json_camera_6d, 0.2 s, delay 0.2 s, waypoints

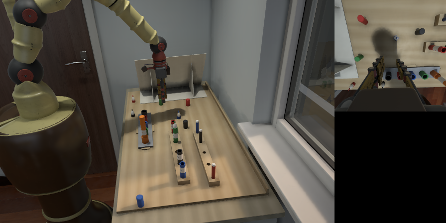R -23 -75 1343, 7 87 49, 11 48 -87, 38. Base. Camera 732, -7 -87 -49
{"arm": {"position": [-0.023, -0.075, 1.343], "rotation": [0.992, -0.114, 0.057, 0.105, 0.481, -0.871], "gripper": 0.038}, "base": [0.000, 0.000, 0.000]}

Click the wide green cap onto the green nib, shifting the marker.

{"arm": {"position": [-0.033, -0.098, 1.422], "rotation": [0.992, -0.110, 0.057, 0.104, 0.488, -0.867], "gripper": 0.038}, "base": [0.000, -0.001, 0.000]}
